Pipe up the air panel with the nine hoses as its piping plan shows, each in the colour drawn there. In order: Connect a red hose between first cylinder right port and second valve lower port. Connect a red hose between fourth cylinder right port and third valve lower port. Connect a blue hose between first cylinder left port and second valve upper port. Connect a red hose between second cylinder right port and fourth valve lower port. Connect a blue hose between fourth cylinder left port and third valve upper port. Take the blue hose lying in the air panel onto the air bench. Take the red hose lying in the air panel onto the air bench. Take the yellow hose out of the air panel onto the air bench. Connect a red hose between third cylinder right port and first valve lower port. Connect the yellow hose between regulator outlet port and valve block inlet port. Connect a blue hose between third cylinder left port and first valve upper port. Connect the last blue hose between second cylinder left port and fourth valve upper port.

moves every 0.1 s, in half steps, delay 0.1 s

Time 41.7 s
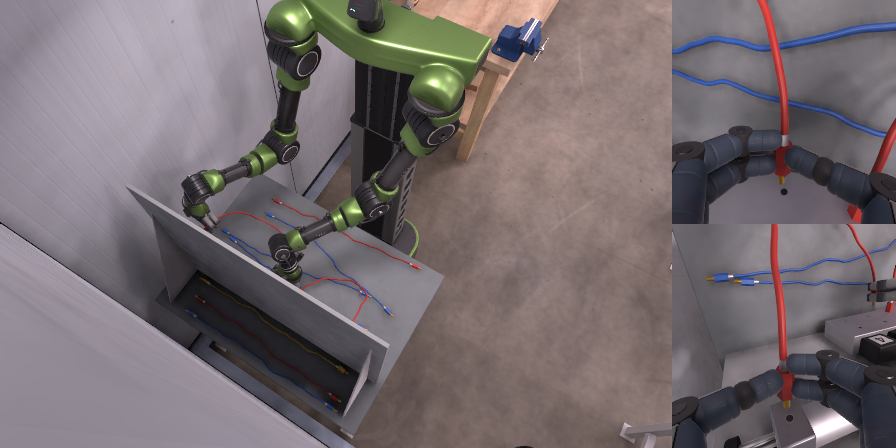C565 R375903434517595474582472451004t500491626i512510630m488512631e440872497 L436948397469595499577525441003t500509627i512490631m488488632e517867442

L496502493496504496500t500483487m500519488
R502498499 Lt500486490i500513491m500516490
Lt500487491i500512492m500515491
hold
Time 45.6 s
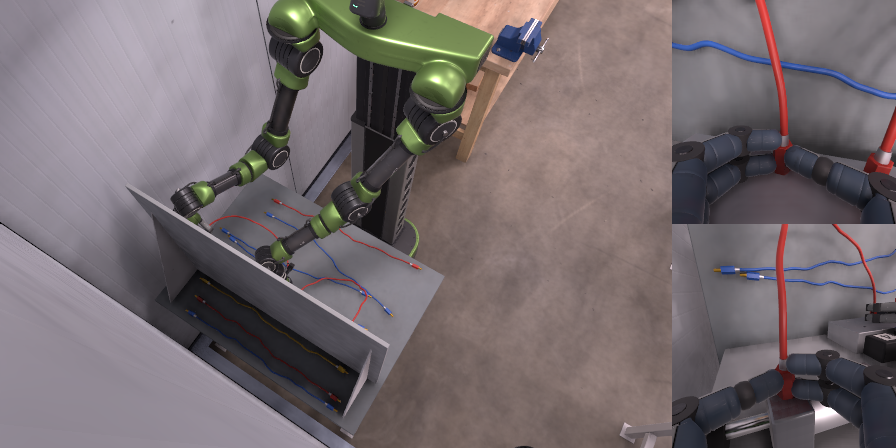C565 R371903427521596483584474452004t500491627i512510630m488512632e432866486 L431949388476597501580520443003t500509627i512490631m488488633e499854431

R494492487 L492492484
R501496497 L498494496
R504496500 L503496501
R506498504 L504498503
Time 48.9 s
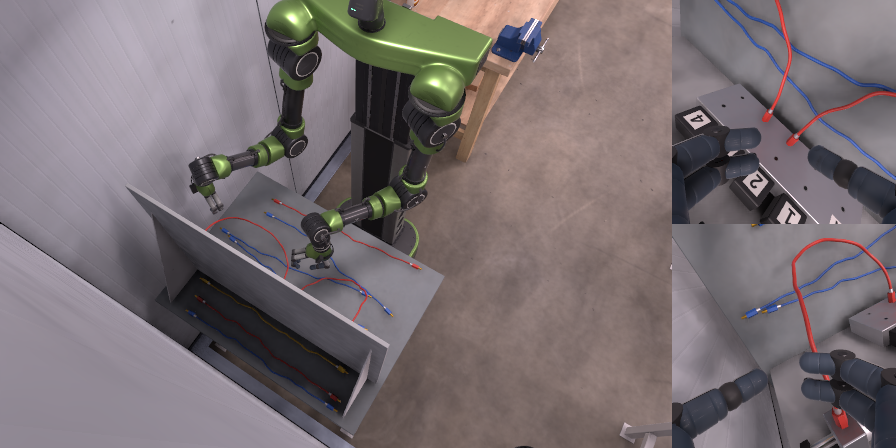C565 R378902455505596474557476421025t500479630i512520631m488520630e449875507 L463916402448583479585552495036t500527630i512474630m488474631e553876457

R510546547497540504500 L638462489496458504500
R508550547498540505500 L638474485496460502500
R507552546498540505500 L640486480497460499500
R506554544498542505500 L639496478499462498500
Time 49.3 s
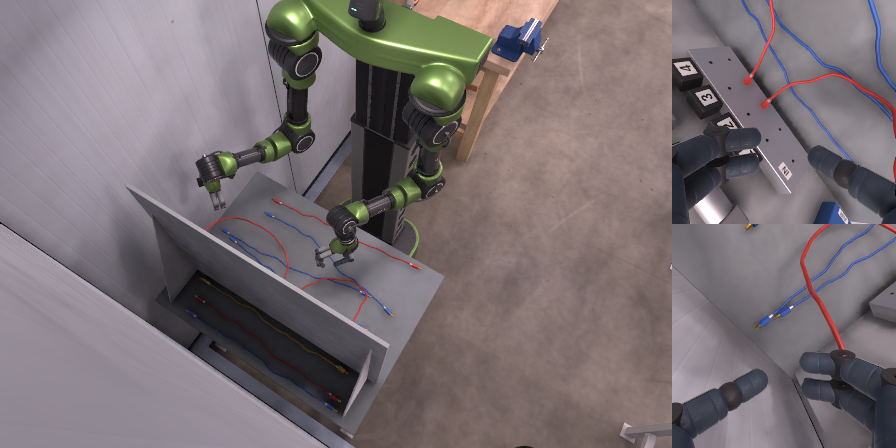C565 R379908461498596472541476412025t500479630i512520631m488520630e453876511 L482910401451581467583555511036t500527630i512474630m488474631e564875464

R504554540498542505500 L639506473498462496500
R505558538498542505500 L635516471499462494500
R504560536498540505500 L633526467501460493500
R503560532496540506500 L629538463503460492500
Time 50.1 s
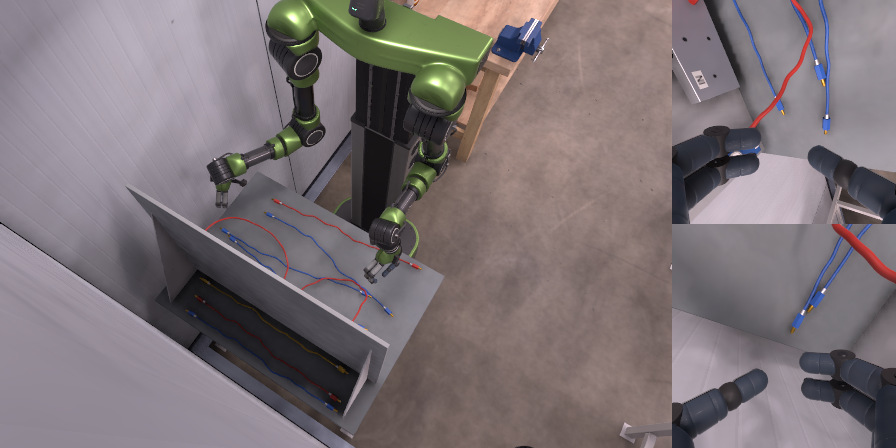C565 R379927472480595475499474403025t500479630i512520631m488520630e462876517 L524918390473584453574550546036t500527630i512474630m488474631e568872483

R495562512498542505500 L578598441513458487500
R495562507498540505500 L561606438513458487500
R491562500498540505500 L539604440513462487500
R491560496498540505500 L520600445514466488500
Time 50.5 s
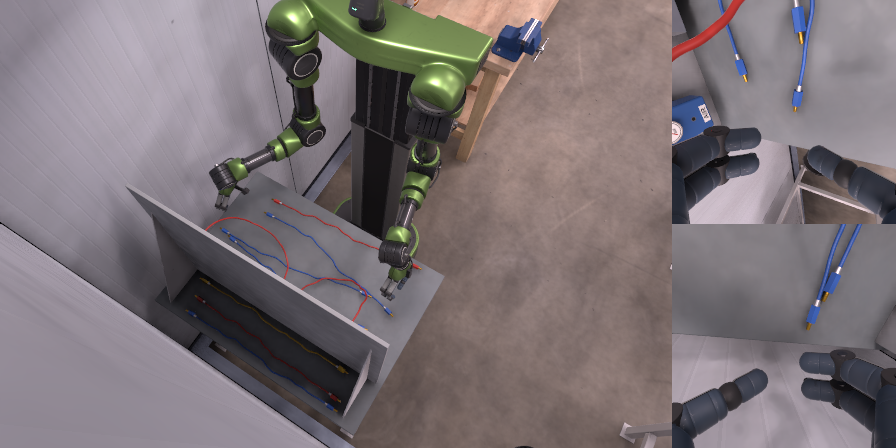C565 R378937475472594479478472407025t500479630i512520631m488520630e462876517 L538933381490588454564542565036t500527630i512474630m488474631e560874477

R489556492498538505500 L503588452513470491500
R490550489497534504500 L488578459512476492500
R490542489497530504500 L469554469508490489500
R493536486497526504500 L451534478504502485500
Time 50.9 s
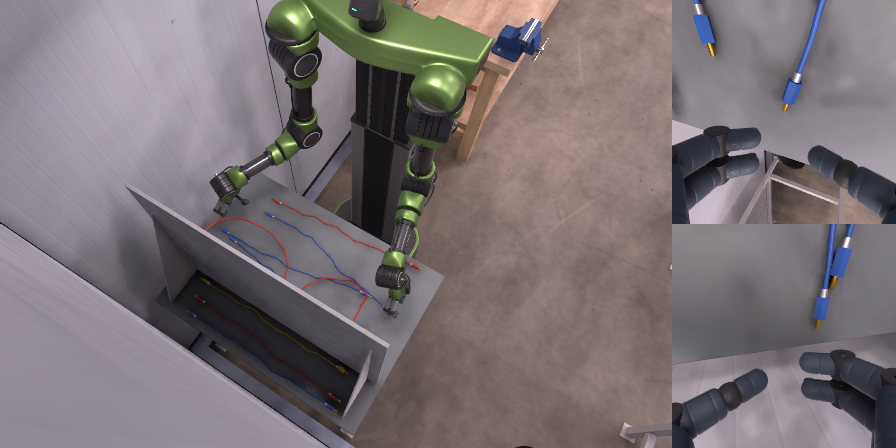C565 R376947473466593485459471413025t500479630i512520631m488520630e458876515 L540948372502591460554533578036t500527630i512474630m488474631e555876462

R505528469500518500500 L426518481501514479500
R517520449505508497500 L407512479501522475500
R530516420512500492500 L394508475500526473500
R538516401515496490500 L392508471499528471500
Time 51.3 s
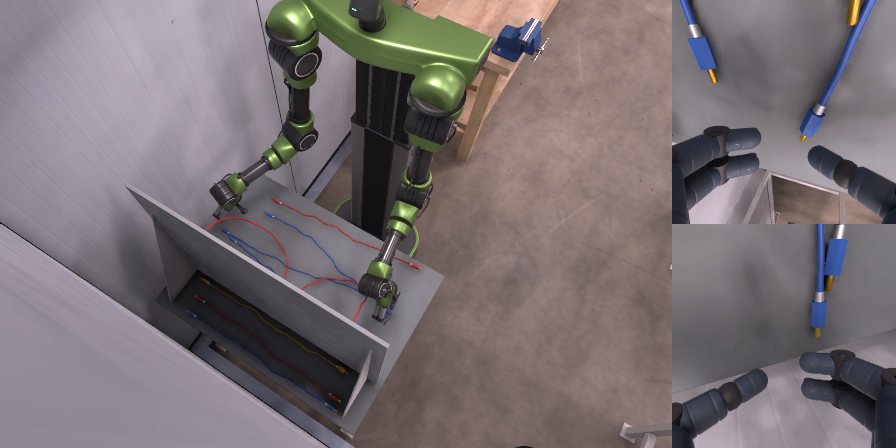C565 R376952469464592489450470419025t500479630i512520631m488520630e455876512 L530953369510591461560526576036t500527630i512474630m488474631e551876452

R536514393517494489500 L398506470500528473500
R534512398515494490500 L411504473499524476500
R526508418513496491500 L430500477500520482500
R521506438510496493500 L450498485500514487500
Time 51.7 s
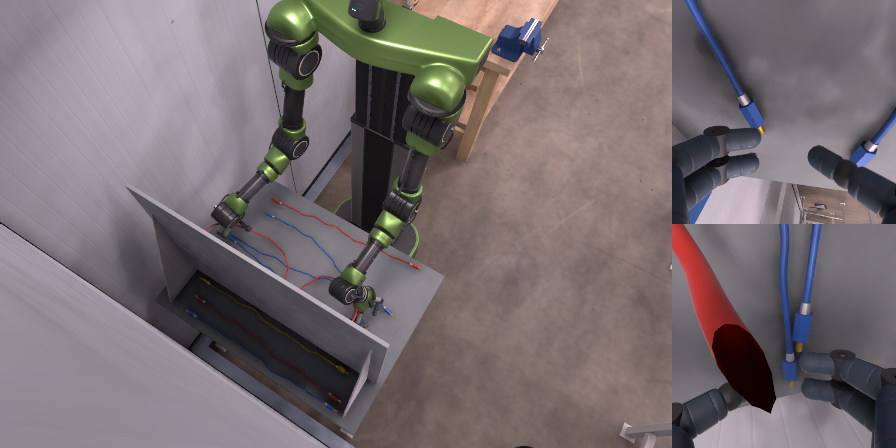C565 R382955451469595497451482415025t500479630i512520631m488520630e445873499 L512955363519589458575514565036t500527630i512474630m488474631e538873438

R513502462 L470498493
L485498496500504496500
hold
hold
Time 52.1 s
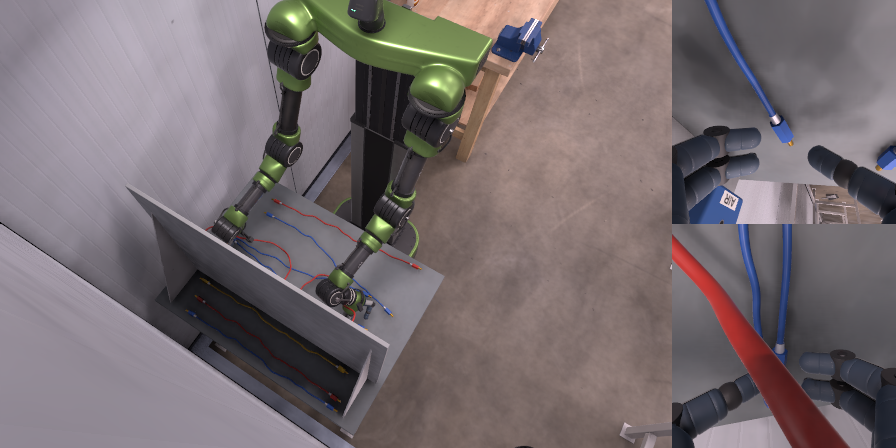C565 R384956445471596500451486414025t500479630i512520631m488520630e443872494 L507954361521588458578511561036t500527630i512474630m488474631e534871435

hold
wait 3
R499500503
hold
hold
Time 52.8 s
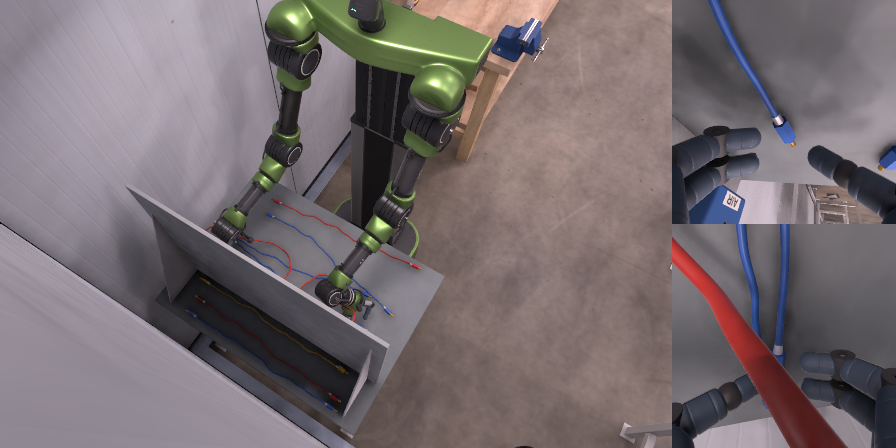C565 R384956445472596500451486414025t500479630i512520631m488520630e442872494 L507954361521588458578511561036t500527630i512474630m488474631e534871435

hold
hold
L497512495499498498500
L491522487
L488530486
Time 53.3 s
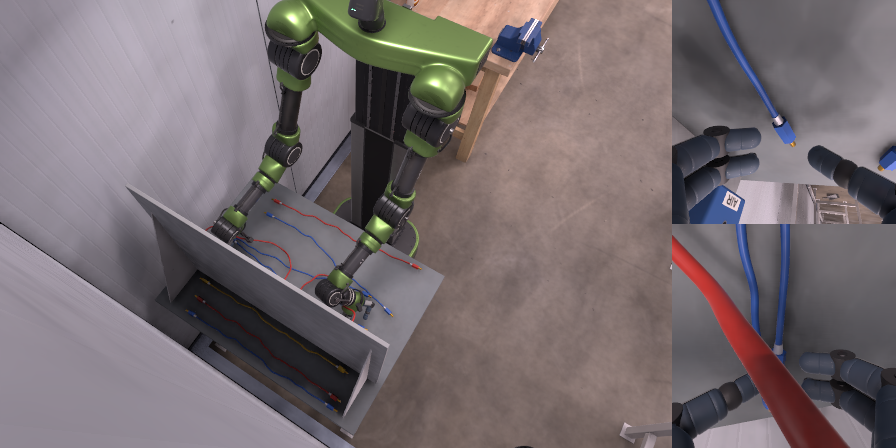C565 R384956445472596500451486414025t500479630i512520631m488520630e442872494 L507955361521588458578511561036t500527630i512474630m488474631e534871434

L492528488499498498500
L496524496
L500520500
L509512513
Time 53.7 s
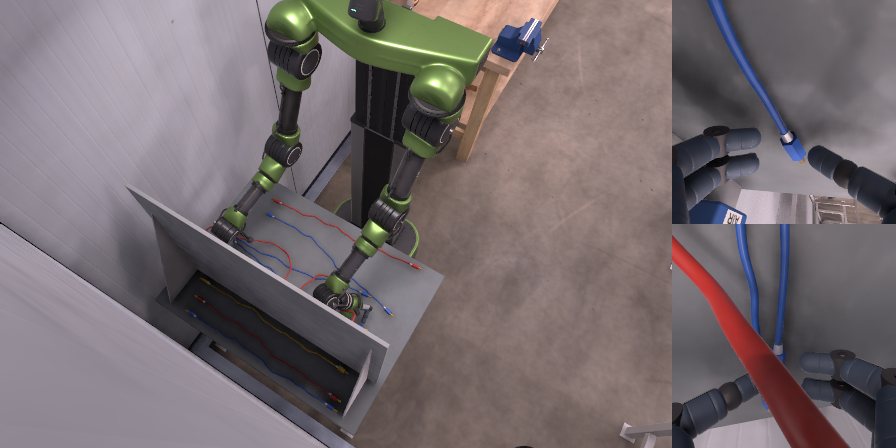C565 R384956445472596500451486414025t500479630i512520631m488520630e442872494 L505960359522588458578510562036t500527630i512474630m488474631e529869430

L519506529
L528504542
L529500546
L523486533502498504500
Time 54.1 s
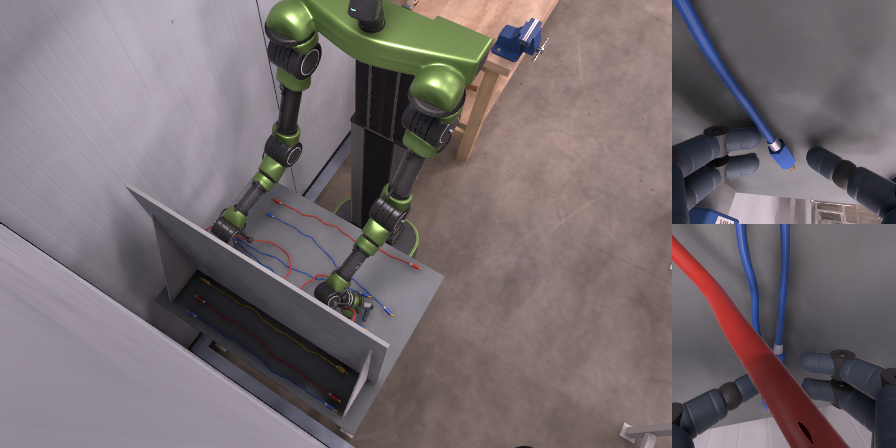C565 R384956445472596500451486414025t500479630i512520631m488520630e442872494 L507961362523588457578510562035t500526629i512474630m488474631e531870432

L515470517504494509500t500502501
L506462499508488516500
L500466491513482522500
L498480487514480524500
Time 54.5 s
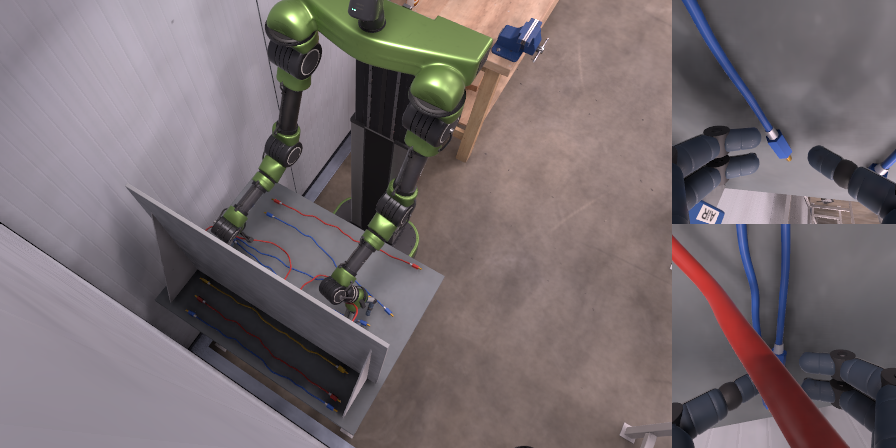C565 R384956445472596500451486414025t500479630i512520631m488520630e442872494 L510958365520589460576512564036t500527629i512474630m488474631e537872437

L498490487514482524500
L500496491512484521500
L500498496511488517500
L502498499
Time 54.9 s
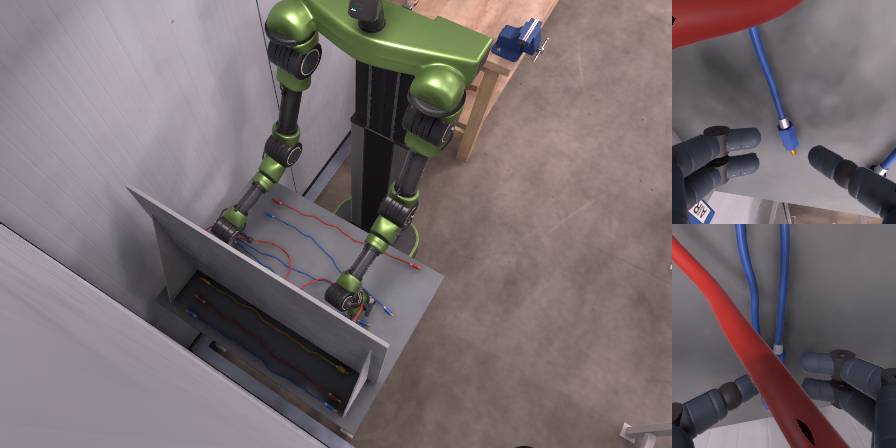C565 R384956445472596500451486414025t500479630i512520631m488520630e442872494 L509956364511594469566516573037t500528630i512474630m488474631e538872435

R501498502
hold
hold
R501484506496506502500 L500504500500498500500t500496500i500504500m500504500
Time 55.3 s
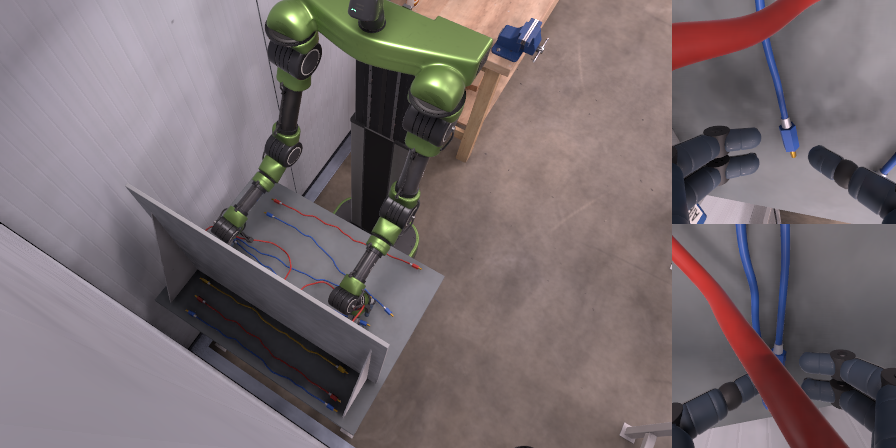C565 R384956445472596500451486414025t500479630i512520631m488520630e442872494 L509956363509595471564517575037t500528630i512474630m488474631e539872435

R501468511494512505500 L500510500t500495500i500505500m500505500
R502448517488518508500 L500514500501496502500t500495500i500505500m500505500
R503436519486522512500 L498516501t500497499i500502499m500502499
R502434521484522512500 L500516500t500492496i500506498m500506498
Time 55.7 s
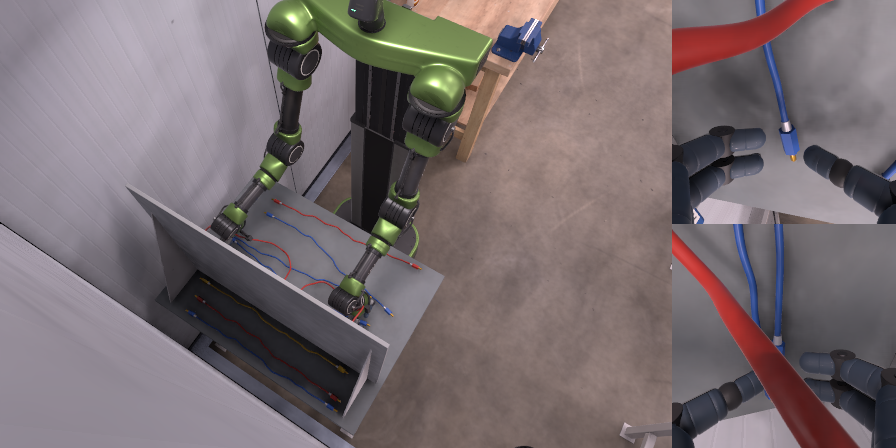C565 R384952446469595499448482417025t500479630i512520631m488520630e444873497 L509957363509595471563517576028t500523630i512478630m488478631e538872434

R503438519486522512500 L500518500t500498499i500502500m500502500
R501448515488518508500 L501518502t500494498i500504499m500505499
R501460511492514506500 L500514500t500503502i500498501m500499501
R500476509 L501510502
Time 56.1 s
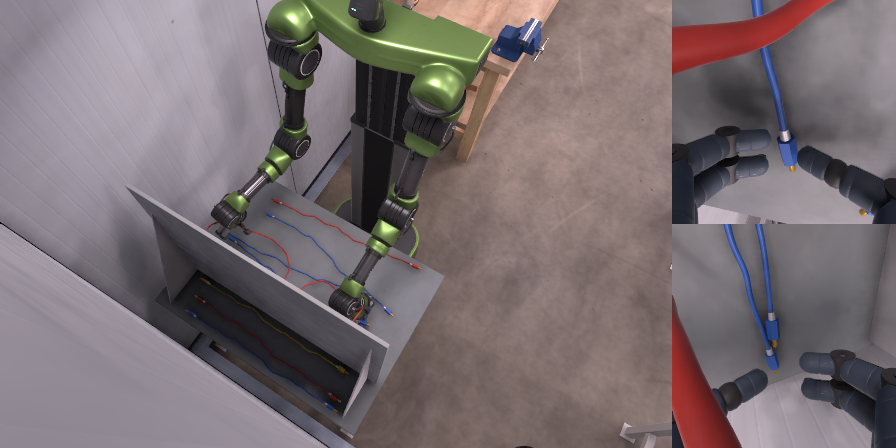C565 R384942449463593495440472425025t500479630i512520631m488520630e450875504 L509960363509595471562517576020t500519627i512482630m488481630e537871432

R500488504496504502500 L501504502
hold
hold
Lt500502501
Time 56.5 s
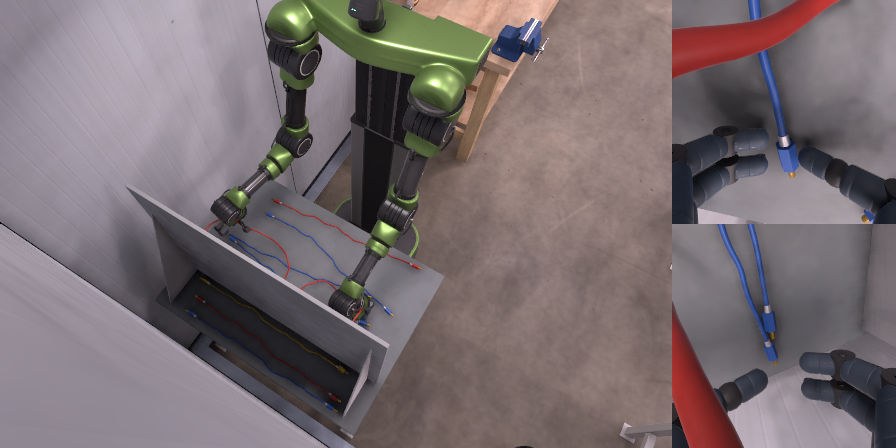C565 R384939450462592494438469428025t500479630i512520631m488520630e451875505 L509961363509595471562517576022t500520628i512480630m488480630e537871432

R503498501 Lt500502502
R503500501 Lt500498501i500504500m500504500
R502514495504494498500 L501504502t500497501m500505500
R502530486508490494500 L501508502t500496501i500505500
R501548479513482491500 L500510500t500496501i500505500m500505500
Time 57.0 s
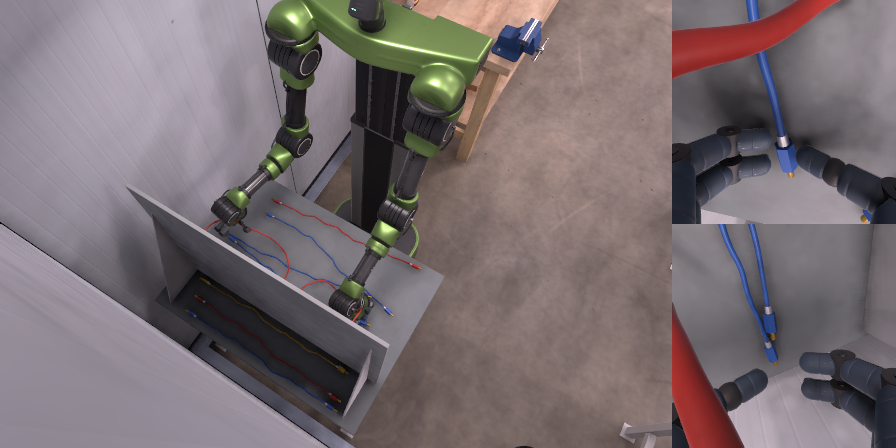C565 R384940449462592494439470427025t500479630i512520631m488520630e451875505 L509961363509595472562517576016t500517628i512483630m488484630e537871432

R502562477517478489500 L500512500t500497501i500505500m500505500
R501564479517476489500 L500512500t500497501i500505500m500505500
R501558484514478488500 Lt500503502i500499500m500505500
R503544492511482490500 Lt500498500i500503499m500503499
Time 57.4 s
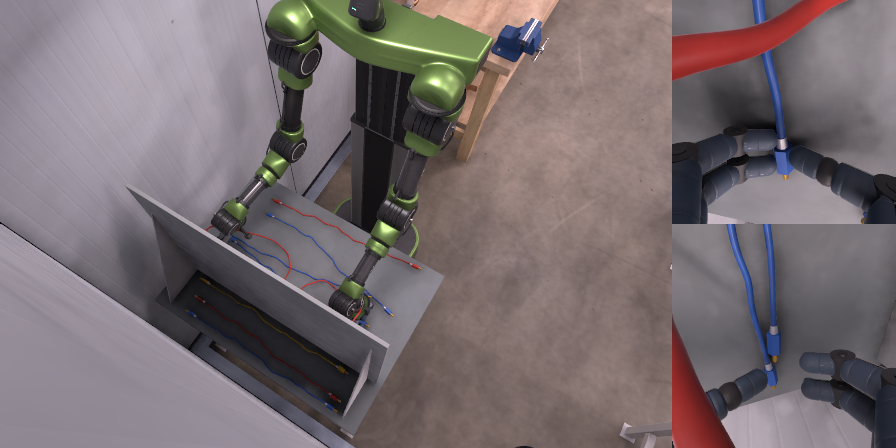C565 R384951446469595498447481417025t500479630i512520631m488520630e445873497 L509962363509595471562517576008t500513627i512487630m488488631e536871431

R503532496510486493500 Lt500490494i500510495m500509494
R504520498 L501508502t500490495
L501504502t500490495
L501500502m500509495
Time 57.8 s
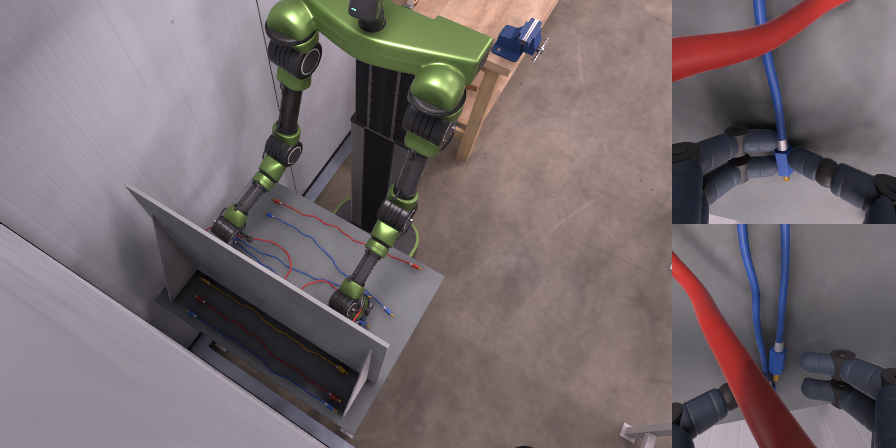C565 R384955445472596500451486414025t500479630i512520631m488520630e442872494 L508962363509595471562517576006t500511626i512488629m488489630e536871431

L501498502t500490495
R501498502 L501492502i500510495m500510494
L501488502
L501482502t500489494i500511495m500511494
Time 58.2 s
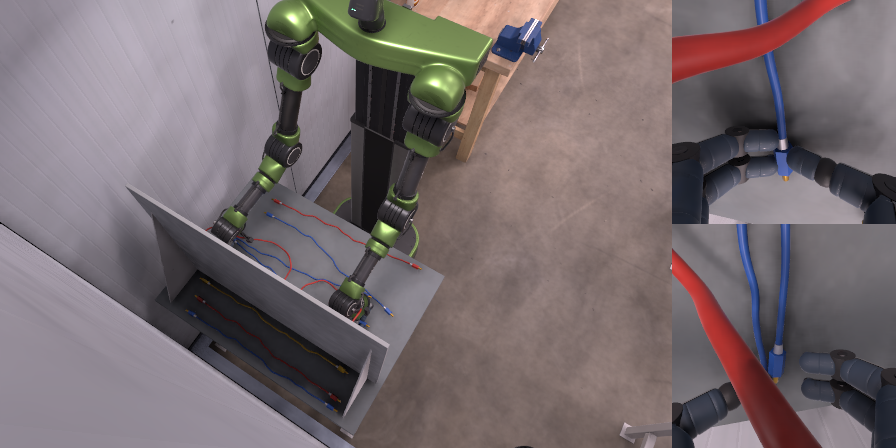C565 R384956445472596501452486414025t500479630i512520631m488520630e442872493 L508961363509595472562517576005t500510626i512488630m488489631e537871432

L501476502i500511494m500512493
L504468503t500488493i500512494
L503464501m500513492
L503472501t500487492i500513493
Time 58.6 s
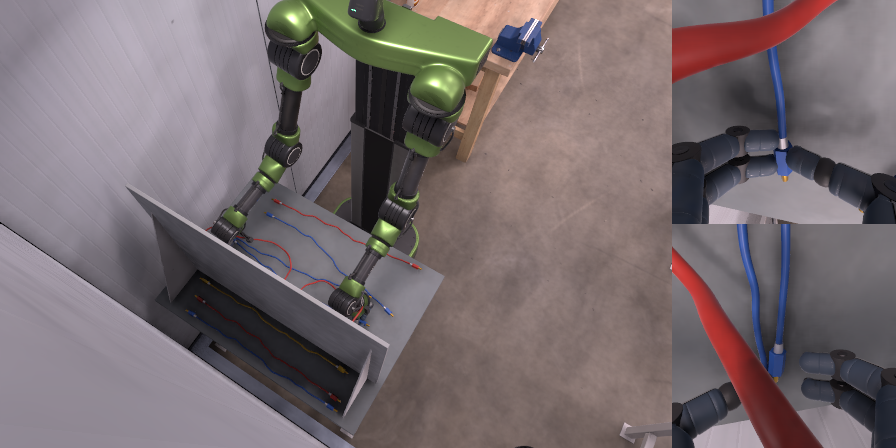C565 R384955445472596501452486414025t500479630i512520631m488520630e442872494 L508958363509595471562517576004t500510626i512488630m488489631e538872433

L500482500m500514492
Li500513492m500514491
Lt500486491i500514492m500515491
hold
